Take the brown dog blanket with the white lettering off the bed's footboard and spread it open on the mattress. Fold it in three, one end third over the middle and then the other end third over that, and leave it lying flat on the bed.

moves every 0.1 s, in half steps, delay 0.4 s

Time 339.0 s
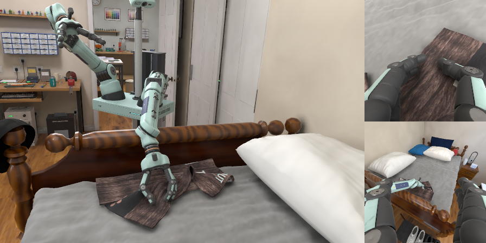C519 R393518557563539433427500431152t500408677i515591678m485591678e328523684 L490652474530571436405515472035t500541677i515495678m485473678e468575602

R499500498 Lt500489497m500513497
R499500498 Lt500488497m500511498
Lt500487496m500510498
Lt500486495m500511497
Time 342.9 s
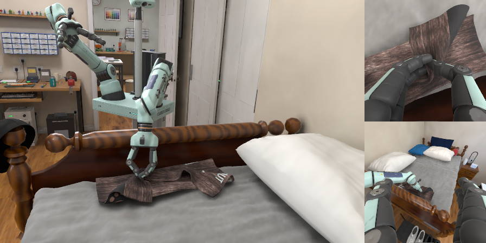C519 R393518557563539433427500431152t500408677i515591678m485591678e328523684 L467644500500594466400498495000t500516673i515507674m485496674e478551608

L496498501501508497500
L494498500500514496500
L490496502500520494500
L487496501501526491500
L485496501500530489500
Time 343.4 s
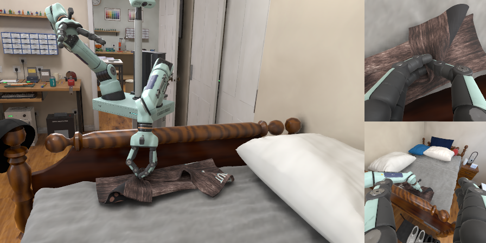C519 R393518557563539433427500431152t500408677i515591678m485591678e328523684 L467644500500594466400499497000t500516673i515507674m485496674e478552608

L485496501500532489500
L484494502500534489500
L483494500500534489500
L483494500502534489500
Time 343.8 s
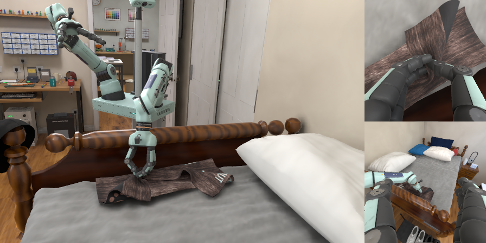C519 R393518557563539433427500431152t500408677i515591678m485591678e328523684 L465643500499594467401504513000t500516673i515507674m485497674e477552608

L485496501502532489500
L487496501500532489500
L490498502500534489500
L492500501500534489500
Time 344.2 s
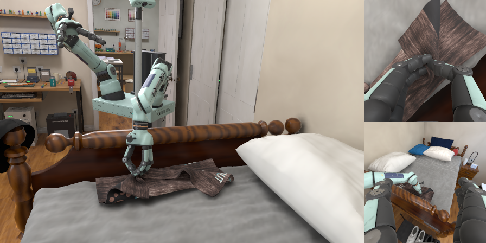C519 R393518557563539433427500431152t500408677i515591678m485591678e328523684 L461642501499594467408512537000t500516673i515507674m485497674e476552608

L492502501500532489500
L492502501498532490500
L493502503498534490500
L496500501500532489500t500485493e507504502
